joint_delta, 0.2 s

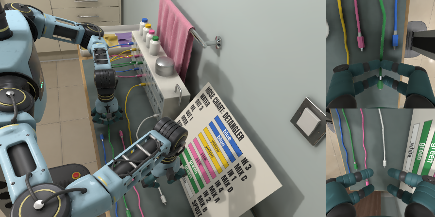R joints 75 82 -76 111 87 -89 29, 417 -384 910, 0 0 -100, 100 0 0, 24, tips 19 -20 109, 19 20 109, -19 20 109, -19 -20 109. L joints 66 16 -89 111 66 -92 90, 322 -31 822, 0 -3 -100, -100 8 0, 0, tips 19 7 108, 19 -7 109, -19 -12 109, -19 11 109. Torso joints 658. Base. Camera 224 -723 1590, 31 65 -69, 93 -34 10

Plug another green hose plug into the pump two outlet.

Rt500500500i500501499m500500500r500499499 L508579498562511504454501t500496497i500506496m500508495r500492495
